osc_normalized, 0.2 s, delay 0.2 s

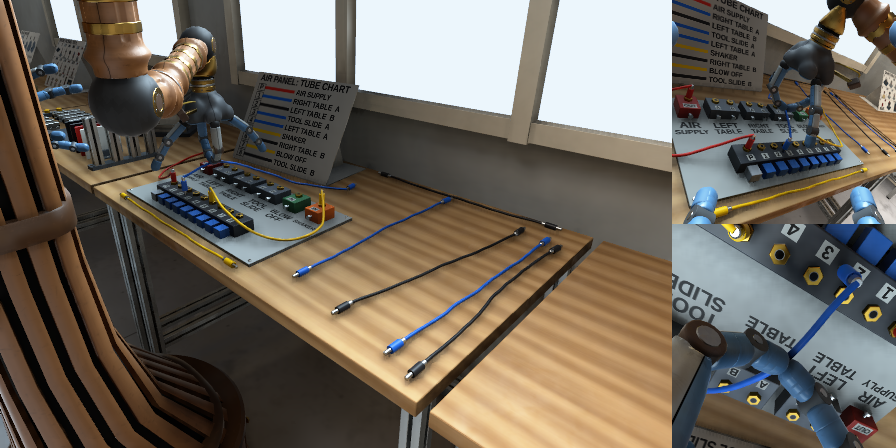R 366 54 113, 0 -1 -100, 22 97 -1, 0, tips 0 -9 165, 140 0 161, 0 8 166, -139 0 161. L 122 298 244, 84 -55 2, -19 -26 95, 195, tips 0 110 179, 110 0 179, 0 -109 179, -109 0 179. Camera -220 -1006 505, 63 64 -44, 72 -70 0

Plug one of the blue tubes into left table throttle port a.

[0.029, -0.006, -0.024, 0.000, 0.000, 0.000, 1.00, 0.000, 0.000, 0.000, 0.000, 0.000, 0.000, 0.000, 0.000, 0.000, 0.000, 0.000, 0.000, 0.000, 0.000, 0.000, 0.000, 0.000, 0.000, -1.00, 0.000, 0.000, 0.000, 0.000, 0.000, 0.000, 0.000, 0.000, 0.000, 0.000, 0.000, 0.000]
